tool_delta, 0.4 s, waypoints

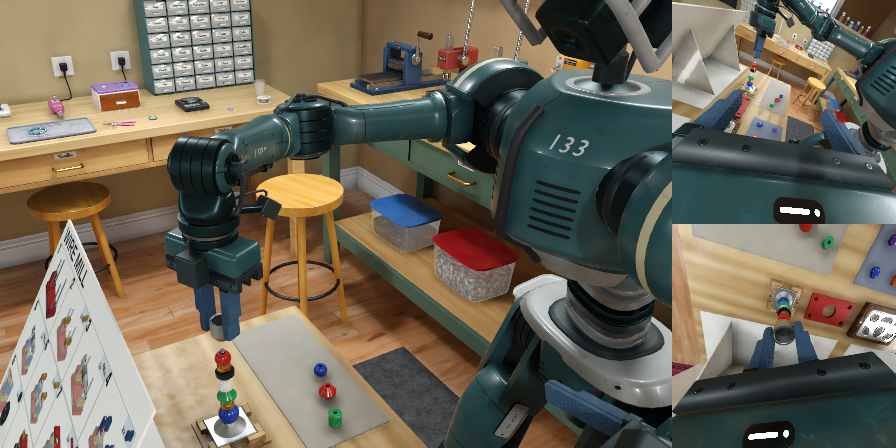R -143 451 634, 0 100 0, 84 0 -54, 27. L 147 385 387, -53 17 83, 82 -17 55, 110. Base. Camera 630, 0 44 90, 100 0 0

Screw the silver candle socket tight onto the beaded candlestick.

R500500516500500497489 L500500500 B500500500
